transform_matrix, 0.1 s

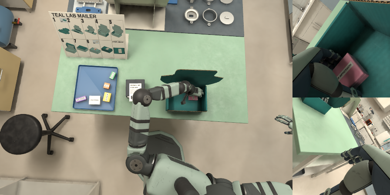R 515 -504 993, 10 14 -98, 57 80 17, 81, tips 12 -10 103, 18 88 105, 3 90 106, -11 90 102. L 535 6 880, 0 -1 -100, -33 95 -1, 69, tips 12 2 105, 18 -80 105, 3 -80 105, -11 -80 102. Base. Camera 224 238 1964, 17 5 -98, 35 -94 1
right matrix: -0.814 0.573 0.099 0.515 0.582 0.801 0.144 -0.504 0.003 0.175 -0.985 0.993; gripper: 0.081; thumb: 0.012 -0.010 0.103; index: 0.018 0.088 0.105; middle: 0.003 0.090 0.106; ring: -0.011 0.090 0.102
left matrix: -0.946 -0.325 0.004 0.535 -0.325 0.946 -0.005 0.006 -0.002 -0.006 -1.000 0.880; gripper: 0.069; thumb: 0.012 0.002 0.105; index: 0.018 -0.080 0.105; middle: 0.003 -0.080 0.105; ring: -0.011 -0.080 0.102
base: 0.000 0.000 0.000

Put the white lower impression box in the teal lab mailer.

right matrix: -0.814 0.573 0.099 0.515 0.582 0.801 0.142 -0.504 0.002 0.174 -0.985 0.993; index: 0.018 0.089 0.104; middle: 0.003 0.090 0.105
left matrix: -0.946 -0.325 0.004 0.533 -0.325 0.946 -0.008 0.013 -0.001 -0.009 -1.000 0.903
